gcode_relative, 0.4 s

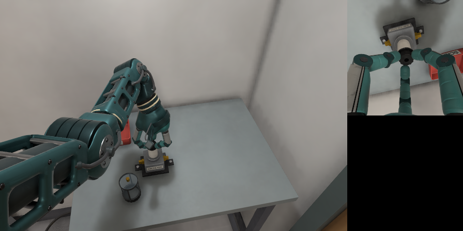R 461 -343 130, 11 5 -99, 87 47 12, 24, tips 0 -18 150, 19 11 152, -18 11 152. Base. Camera 13 -185 716, 63 -33 -71, -47 -88 -1

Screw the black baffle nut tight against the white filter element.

G91 G1 X1.5 Y1.1 Z-1.7 A0.9 B-1.8 C37.0 S41.1
M100 (thumb) 0.0 -10.5 2.3
M100 (index) 7.0 5.2 1.3
M100 (middle) -5.9 3.5 0.3
